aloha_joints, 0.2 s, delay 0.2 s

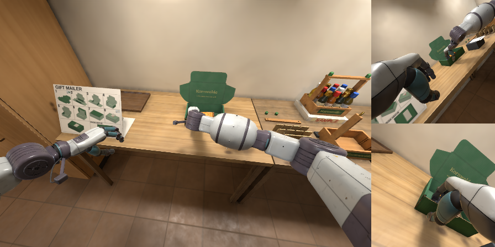R joints 74 35 -73 98 7 -73 81, 817 -116 837, 28 -6 -96, 93 -21 29, 30, tips 21 33 153, 30 83 155, 6 83 155. L joints 21 76 -19 127 67 -18 0, 585 266 955, 36 -30 -88, -67 57 -47, 40, tips 21 -28 153, 30 -88 155, 6 -88 155. Torso joints 487. Base. Head -6 45. Camera 192 -8 1454, 70 -7 -71, -10 -99 0
[0.361, 1.324, -0.325, 2.211, 1.163, -0.319, -0.001, 0.34, 0.021, -0.028, 0.153, 0.030, -0.088, 0.155, 0.006, -0.088, 0.155, 1.296, 0.619, -1.278, 1.716, 0.114, -1.282, 1.409, 0.25, 0.021, 0.033, 0.153, 0.030, 0.083, 0.155, 0.006, 0.083, 0.155, 0.487, 0.000, 0.000, 0.000, -0.103, 0.787]

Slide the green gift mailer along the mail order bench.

[0.361, 1.323, -0.324, 2.212, 1.163, -0.320, 0.000, 0.34, 0.021, -0.028, 0.153, 0.030, -0.088, 0.155, 0.006, -0.088, 0.155, 1.330, 0.604, -1.243, 1.667, 0.309, -1.301, 1.310, 0.10, 0.022, 0.041, 0.153, 0.030, 0.073, 0.155, 0.006, 0.073, 0.155, 0.487, 0.000, 0.000, 0.000, -0.104, 0.787]
